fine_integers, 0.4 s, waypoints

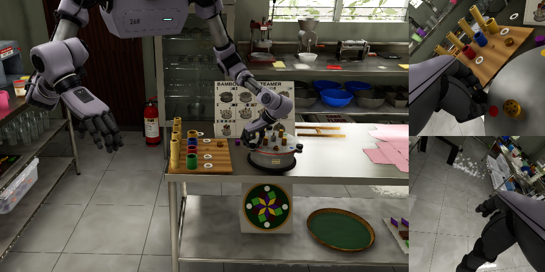R 481 -310 414, 0 0 -100, 82 57 0, 96, tips 15 -12 123, 26 105 124, 5 106 125, -16 106 122, -40 102 103. L 209 379 118, 2 0 -100, 70 71 1, 23, tips 15 -28 124, 22 -66 125, 5 -65 125, -12 -43 56, -28 -40 51. Base. Camera 1321 -464 806, -79 43 -43, 48 88 0
48104,-31019,41358,14551,27843,0,9600,1504,-1202,12307,2592,10545,12443,500,10623,12530,-1610,10621,12173,-3973,10204,10318,20919,37879,11836,11882,28910,28,2293,1487,-2774,12399,2217,-6604,12516,500,-6529,12482,-1175,-4264,5586,-2769,-3992,5118,0,0,0

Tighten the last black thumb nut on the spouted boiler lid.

48079,-31024,41341,14555,27856,20,9600,1500,-1194,12310,2591,10539,12445,500,10618,12531,-1610,10615,12175,-3972,10200,10320,20975,37767,11926,13220,28464,-23,776,1522,-3956,12094,2218,-6107,12404,500,-6108,12353,-1165,-4268,5579,-2748,-4000,5112,-16,5,0
